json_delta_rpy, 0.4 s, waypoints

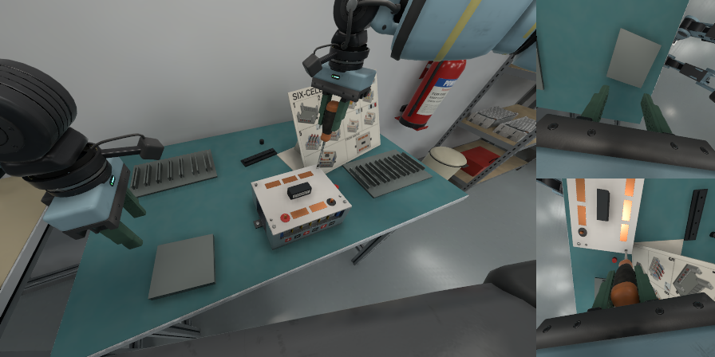R 558 -220 251, -1 0 -100, 84 55 0, 29. L 371 195 193, -1 0 -100, -98 -21 1, 52. Base. Head -9 47. Camera 185 -12 477, 67 -10 -73, -15 -99 0

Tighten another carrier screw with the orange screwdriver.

{"right": {"position": {"x": 2.5, "y": -0.1, "z": -6.0}, "rotation": {"roll": 0.0, "pitch": -0.1, "yaw": -45.5}, "grip": 0.00}, "left": {"position": {"x": 0.9, "y": -0.5, "z": -0.4}}, "base": {"forward": 0.0, "left": 0.1, "turn_left": 0.0}}
